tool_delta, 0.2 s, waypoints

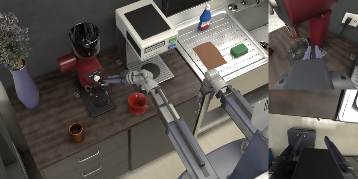R 410 1825 1168, 0 100 0, 88 0 47, 80. L -129 1707 1227, -82 51 27, 28 -5 96, 13. Camera 1856, 0 83 56, 100 -1 0

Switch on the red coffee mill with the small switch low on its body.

R500500500 L434515508507462480487
